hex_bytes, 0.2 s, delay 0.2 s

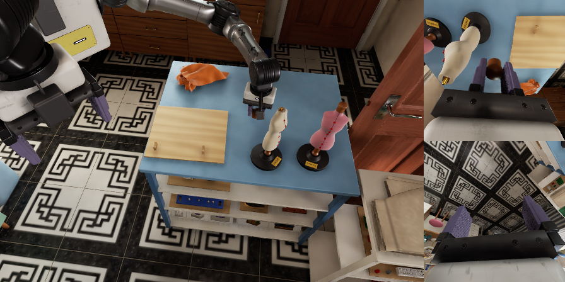R -197 300 231, 0 100 0, 73 0 68, 94. L 159 713 629, 0 100 0, -96 0 29, 28. Base. Camera 1029, 1 82 58, 100 -1 0

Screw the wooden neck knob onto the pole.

8008008008008008000007BE6877867F17FF62ED1F800800800
